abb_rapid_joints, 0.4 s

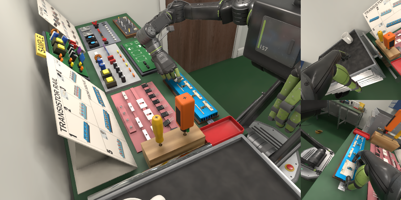R joints 72 63 -72 99 121 -82 -47, 385 -235 832, -30 3 -95, 9 100 0, 33, tips 15 15 110, 15 81 112, 6 45 64, -10 42 57, -21 41 52. L joints 100 50 -45 99 76 -115 39, 458 288 1124, 0 0 -100, -100 0 0, 96, tips 15 12 123, 21 -106 124, 4 -106 125, -13 -107 122, -28 -104 102. Torso joints 281. Base. Camera 814 425 1431, -30 -67 -68, -87 49 -10
T_ROB_R: MoveAbsJ [72.3,63.2,-71.5,98.7,121.4,-81.7,-46.6], vmax, fine, tool0;
T_ROB_R: g_MoveTo 32.6;
T_ROB_R: Set_thumb [14.8,15.0,110.3];
T_ROB_R: Set_index [15.1,80.5,111.8];
T_ROB_R: Set_middle [6.2,44.8,64.4];
T_ROB_R: Set_ring [-9.9,42.2,57.4];
T_ROB_R: Set_little [-21.3,40.9,52.3];
T_ROB_L: MoveAbsJ [100.2,50.3,-45.1,98.7,75.6,-115.1,38.5], vmax, fine, tool0;
T_ROB_L: g_MoveTo 96.0;
T_ROB_L: Set_thumb [15.0,12.0,123.1];
T_ROB_L: Set_index [21.1,-105.6,124.2];
T_ROB_L: Set_middle [4.0,-106.2,125.3];
T_ROB_L: Set_ring [-12.6,-106.9,121.5];
T_ROB_L: Set_little [-28.1,-104.4,102.2];
Set_torso [281.2];
Set_base [0.0,0.0,0.0];

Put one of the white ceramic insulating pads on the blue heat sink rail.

T_ROB_R: MoveAbsJ [75.3,60.1,-70.2,95.4,121.4,-84.7,-45.0], vmax, fine, tool0;
T_ROB_R: g_MoveTo 36.1;
T_ROB_R: Set_thumb [14.4,12.2,110.4];
T_ROB_R: Set_index [15.2,81.6,112.0];
T_ROB_R: Set_middle [6.3,43.8,69.4];
T_ROB_R: Set_ring [-9.9,40.2,60.4];
T_ROB_R: Set_little [-21.3,40.8,55.3];
Set_base [0.1,-0.2,0.0];
